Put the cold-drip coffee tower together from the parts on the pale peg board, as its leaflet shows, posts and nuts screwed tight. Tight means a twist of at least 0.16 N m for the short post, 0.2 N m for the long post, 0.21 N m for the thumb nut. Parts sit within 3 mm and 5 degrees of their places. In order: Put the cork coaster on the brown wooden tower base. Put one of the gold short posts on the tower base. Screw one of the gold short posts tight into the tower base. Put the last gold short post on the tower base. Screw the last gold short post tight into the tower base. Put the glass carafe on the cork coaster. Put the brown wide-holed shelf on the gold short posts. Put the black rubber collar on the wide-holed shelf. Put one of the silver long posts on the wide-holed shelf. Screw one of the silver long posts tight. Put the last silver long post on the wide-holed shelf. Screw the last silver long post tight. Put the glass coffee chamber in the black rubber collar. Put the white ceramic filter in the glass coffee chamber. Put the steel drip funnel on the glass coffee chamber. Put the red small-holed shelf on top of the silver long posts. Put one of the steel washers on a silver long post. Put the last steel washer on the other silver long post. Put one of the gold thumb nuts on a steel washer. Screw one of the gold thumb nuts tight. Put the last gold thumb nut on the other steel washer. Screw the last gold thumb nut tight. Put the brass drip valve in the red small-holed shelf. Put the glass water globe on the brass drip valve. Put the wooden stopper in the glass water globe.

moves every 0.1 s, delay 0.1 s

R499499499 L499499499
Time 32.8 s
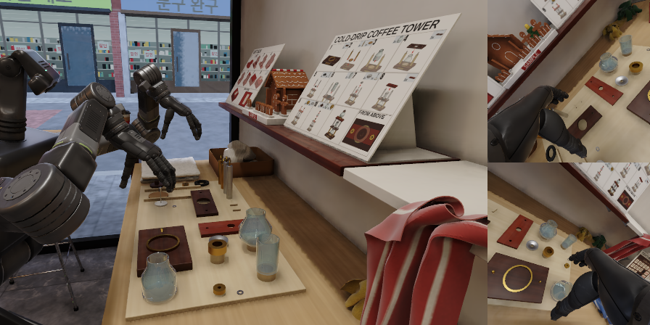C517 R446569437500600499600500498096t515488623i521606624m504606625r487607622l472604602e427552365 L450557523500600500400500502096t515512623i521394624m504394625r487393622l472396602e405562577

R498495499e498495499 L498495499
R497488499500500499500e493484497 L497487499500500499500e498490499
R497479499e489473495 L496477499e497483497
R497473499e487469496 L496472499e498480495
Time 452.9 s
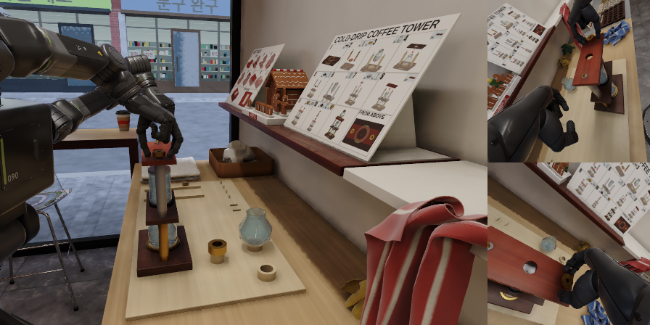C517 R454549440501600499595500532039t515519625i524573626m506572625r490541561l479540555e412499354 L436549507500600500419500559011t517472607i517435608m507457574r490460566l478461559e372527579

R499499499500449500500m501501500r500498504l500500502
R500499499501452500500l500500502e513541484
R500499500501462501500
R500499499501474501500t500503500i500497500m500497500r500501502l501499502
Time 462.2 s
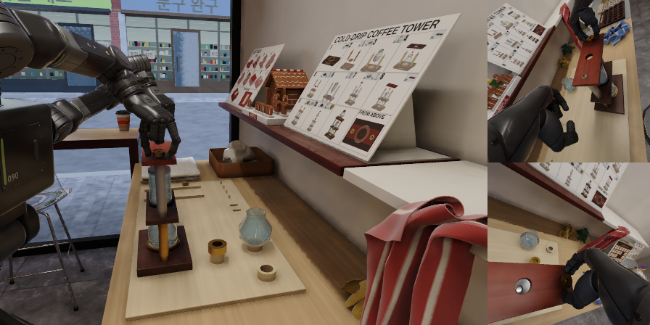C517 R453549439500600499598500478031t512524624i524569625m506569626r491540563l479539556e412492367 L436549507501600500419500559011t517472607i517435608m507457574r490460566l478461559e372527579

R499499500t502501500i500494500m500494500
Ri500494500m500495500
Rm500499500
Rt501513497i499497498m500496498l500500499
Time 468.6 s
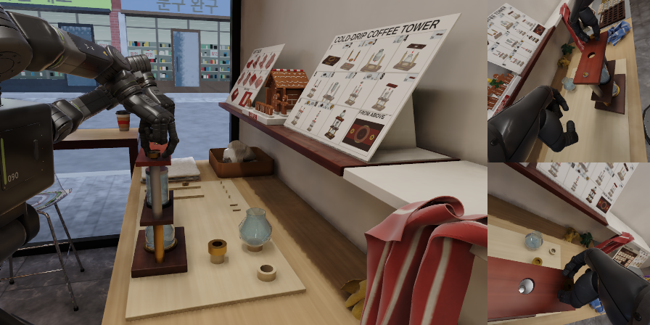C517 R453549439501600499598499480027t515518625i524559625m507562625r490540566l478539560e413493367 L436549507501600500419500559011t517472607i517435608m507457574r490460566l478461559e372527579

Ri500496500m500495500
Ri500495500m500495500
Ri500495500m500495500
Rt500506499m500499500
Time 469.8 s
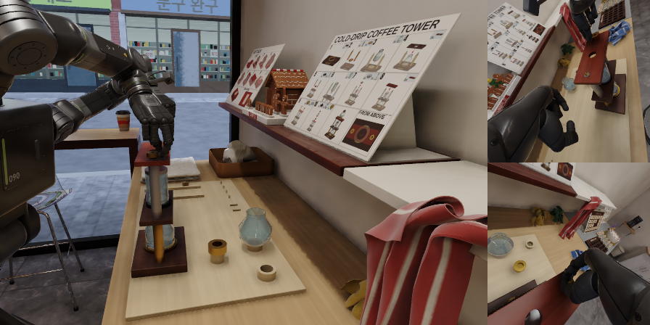C517 R454549439500600499563499422000t517538621i522548624m508553624r491540560l479539554e414489384 L436549507500600500419500559011t517472607i517435608m507457574r490460566l478461559e372527579

R495499501500520501500t500513495i498491497m497488495l500501498e500499520
Rt500513495i498490496m497487494r499501498l500501498
Rt501513495i498489495m497486493l500501498
Rr500501498
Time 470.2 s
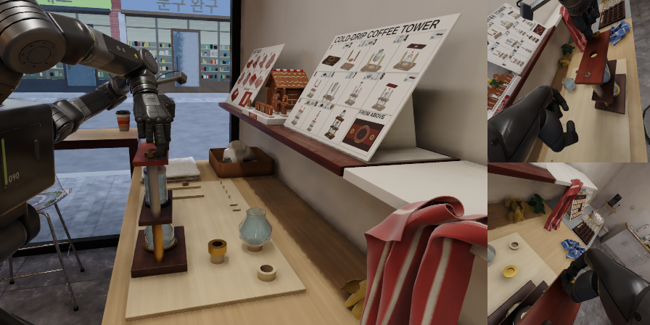C517 R454549439500600499548499412000t515541621i523548625m504552625r490541558l478541552e413489389 L436549507500600500419500559011t517472607i517435608m507457574r490460566l478461559e372527579

Rm501487494r500501499l500501499
Ri497490496
R495500502500494500500t502507498i499496498m502494497r500500501l500500501
R495500502500485501500t500493501i502513502m499507499r500499504l501499504
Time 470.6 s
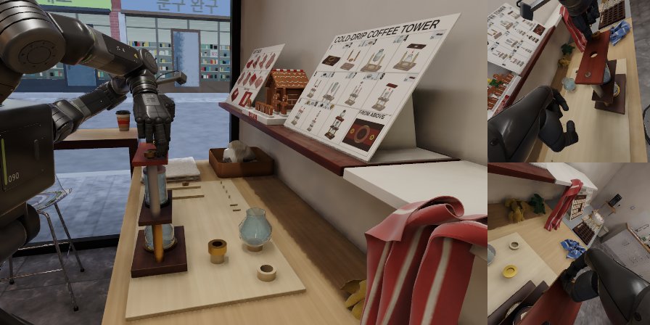C517 R454549439500600499550499414000t515541621i522548625m509551625r490541557l478542551e413489389 L436549507500600500419500559011t517472607i517435608m507457574r490460566l478461559e372527579

R496500501501474501500t500482503i503522501m499517500r500499507l500499505
R496501500501465501500t499480503i503522501m500518500r500499506l501498506
R497500498500461500500t498483502i500514499m499516499r500500504
R499499498500460500500t499492501m498508500r500500502l501499503e498506465
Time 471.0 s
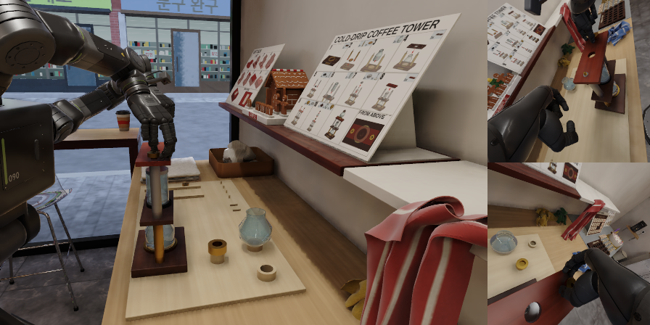C517 R453549439500600499584499445034t515522624i525571626m508571625r490540564l479539558e413490377 L436549507501600500419500559011t517472607i517435608m507457574r490460566l478461559e372527579

R500499499500466500500t500498500m499502500r500500502l500500502
R500499500501475500500t500507500i499498500
R499499500501487500500t500504500i500496500m500495500
Rt499502500i500496500m500495500
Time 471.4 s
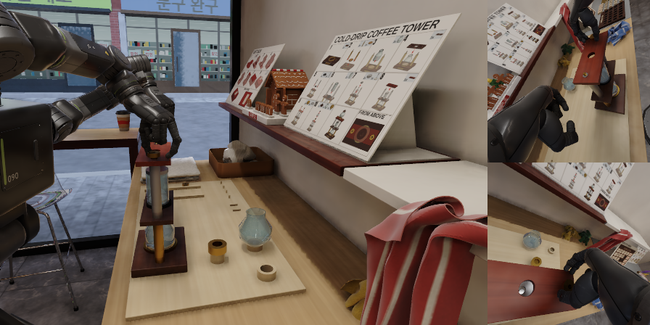C517 R453549440500600499598500480037t516520625i524570625m506573625r490540566l479539560e413493367 L436549507500600500419500559011t517472607i517435608m507457574r490460566l478461559e372527579

Ri500495500m500495500
R500499498500500500500i500496500m500495500
Ri500495500m500495500
Ri500495500m500495500
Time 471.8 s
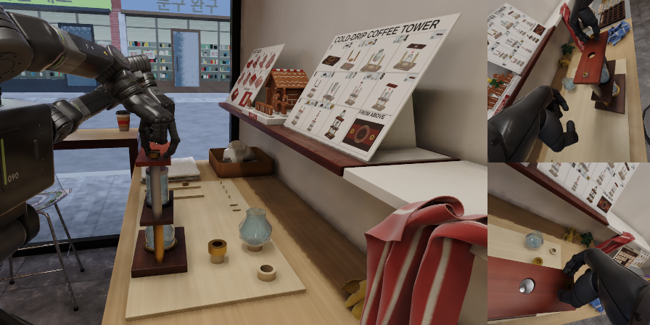C517 R453549440500600499598500481031t516519625i524565625m506566625r490540566l479539560e413493367 L436549507500600500419500559011t517472607i517435608m507457574r490460566l478461559e372527579

Ri500495500m500495500
Ri500495500m500495500
Ri500495500m500495500
Ri500495500m500495500
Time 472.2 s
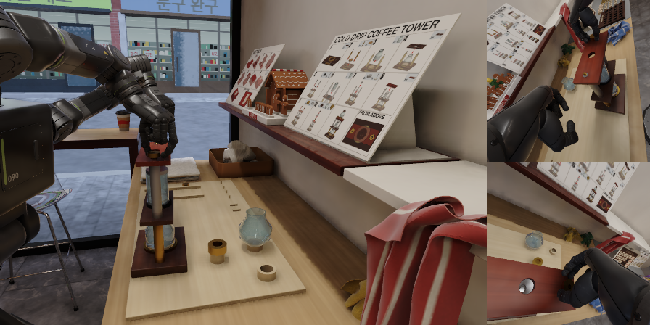C517 R453549440500600499598500480025t516519625i524559625m506559625r490540566l479539560e413493367 L436549507501600500419500559011t517472607i517435608m507457574r490460566l478461559e372527579

Ri500495500m500495500
Ri500495500m500494500
Rt499505499m500499499
Rt500513498i499497499m499496498r500500499l500500499
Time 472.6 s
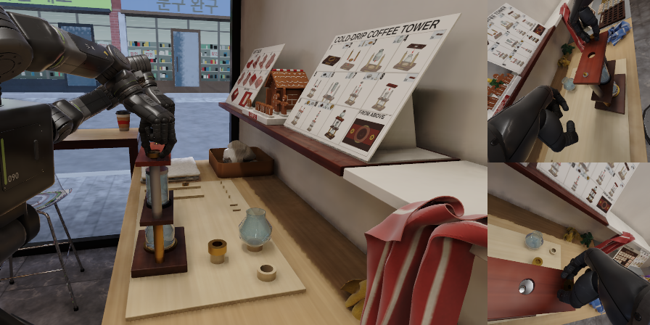C517 R453549440500600499598500480021t516519625i524553626m507556626r490540566l479539560e413493367 L436549507500600500419500559011t517472607i517435608m507457574r490460566l478461559e372527579

Rt500522495i498495497m499492495r500500497l500500497
Rt501527493i497492496m499488494l501500497
R500500498500510500500r500500497
R501500498500522500500t500525493i499495498m499485493r500500497l501501498
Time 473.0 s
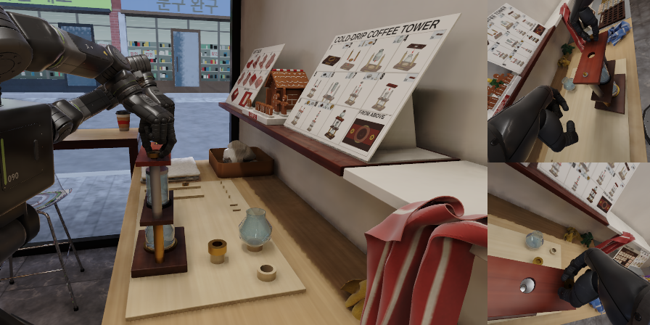C517 R453549440500600499597500476014t517523624i522548623m506558626r490540563l479539557e413493368 L436549507501600500419500559011t517472607i517435608m507457574r490460566l478461559e372527579

R501500498500528500500l500500498e499489529
R499499497500530500500t497520494i500496499r500500497l500500498
R496499498500530500500i499494498r500500497l500500498
R495499499500530500500i498492498m499488495l500501498
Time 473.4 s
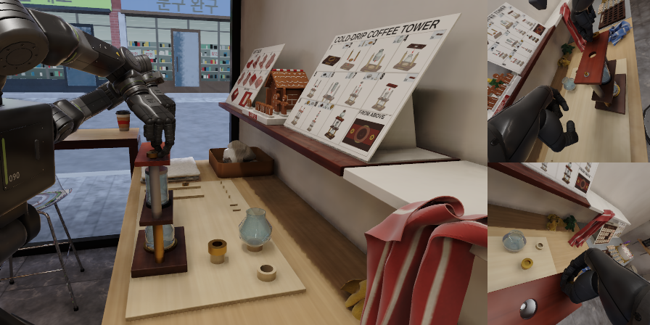C517 R454549439500600499578500438000t518539622i523548624m506553624r490540559l479540554e413489379 L436549507500600500419500559011t517472607i517435608m507457574r490460566l478461559e372527579

R496499500500530500500t499513495i497491497m499487495r500501498l500501498
R496500501500529500500i497490496l500501498
R496500502500520501500t501513495i498489495m501487494r500501498
R495501502500509501500m503488494r499501499l500501499
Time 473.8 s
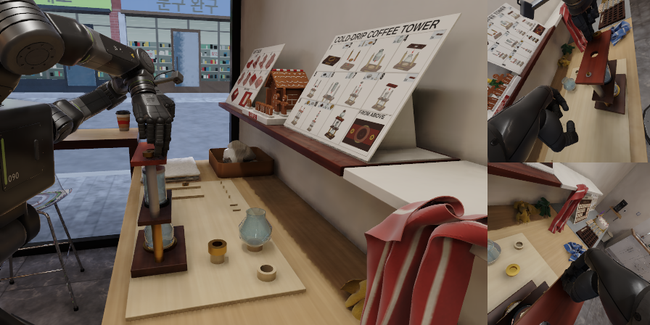C517 R454549439500600499550499413000t515541621i523548625m504550625r491541557l478541552e414490388 L436549507500600500419500559011t517472607i517435608m507457574r490460566l478461559e372527579

Rr499501499l500501499
R495500501t502512496m497487494r499502499
Ri495491496
hold
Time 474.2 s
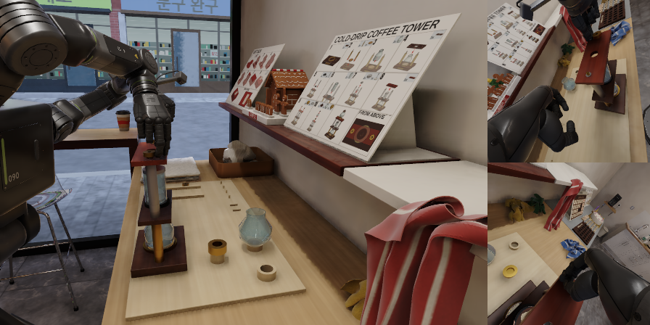C517 R454549439500600499548499412000t514544621i524546624m504549625r490543556l478542551e414490389 L436549507500600500419500559011t517472607i517435608m507457574r490460566l478461559e372527579

R496501502500495500500t503507497i497495498m502492496r500500501l500500501
R495501502500487500500t502495501i502510502m503504499r500500503l501498503e497497493
R495501501501477501500t501482503i502519502m502519500r500498508l501498506e496497484
R496501500501467501500t500478503i500523500m500518500r500498505l501498506
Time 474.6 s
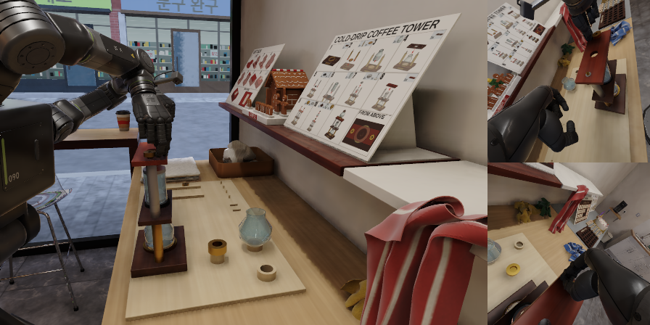C517 R454549440500600499563499423004t516538622i524555626m507558626r490542560l479540554e413489385 L436549507500600500419500559011t517472607i517435608m507457574r490460566l478461559e372527579

R497500498500462501500t499481502i500519499m500518499r500499503
R498499498500460500500t499488501i499511499r500500502l500499503
R500500499501465500500t500497500i500503500m500504500l500500502
R500500499501474500500t500504500r500500503e498506476
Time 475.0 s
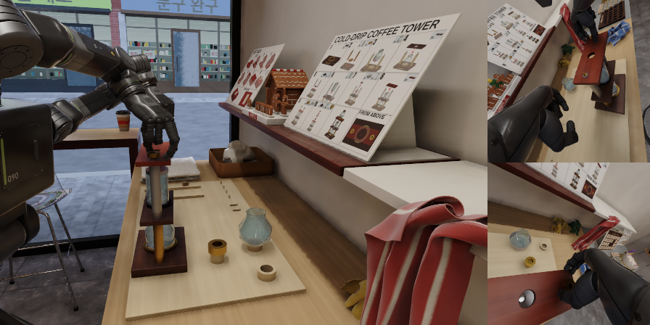C517 R453549439500600499594500467041t515518625i524574625m507575625r490541564l478539559e413492371 L436549507501600500419500559011t517472607i517435608m507457574r490460566l478461559e372527579

R500499500500484499500t500504500i500496500m500496500
R499498499500494499500t499502500i500495500m500495500
Ri500495500m500495500
Ri500495500m500495500
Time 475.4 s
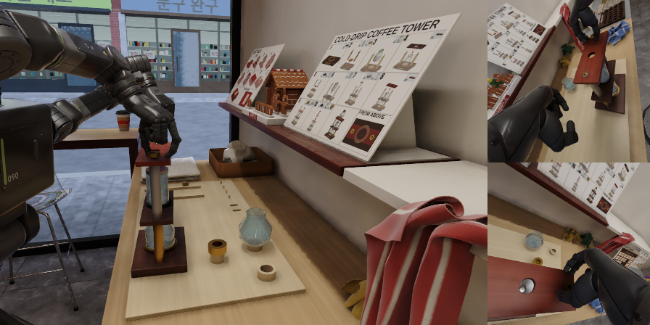C517 R453549440501600499598499481035t516519625i524569625m506569625r490541566l478539560e412493367 L436549507501600500419500559011t517472607i517435608m507457574r490460566l478461559e372527579

Ri500495500m500495500
Ri500495500m500495500
Ri500495500m500495500
Ri500495500m500495500
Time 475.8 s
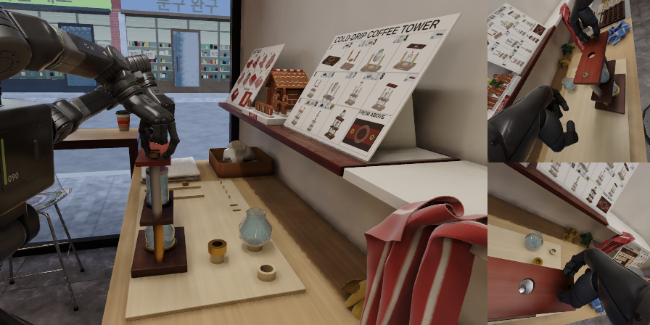C517 R453549440501600499598499480029t516519625i524562625m506563625r490541566l478539560e412493367 L436549507501600500419500559011t517472607i517435608m507457574r490460566l478461559e372527579

Ri500495500m500495500
Ri500495500m500495500
Ri500495500m500495500
Ri500495500m500495500
